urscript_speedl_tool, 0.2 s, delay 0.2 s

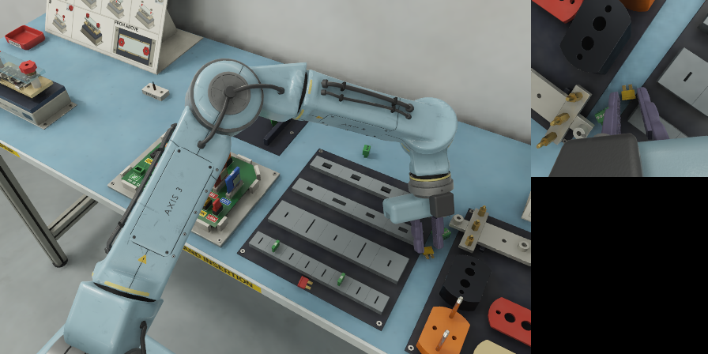R 254 683 459, 12 84 -53, -97 0 -22, 23. Camera 703, -3 74 67, 100 5 0

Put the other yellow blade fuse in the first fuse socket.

speedl(in_tool([-0.002, 0.002, 0.004, 0.00, 0.00, 0.00]), a=5)
rq_move(174)
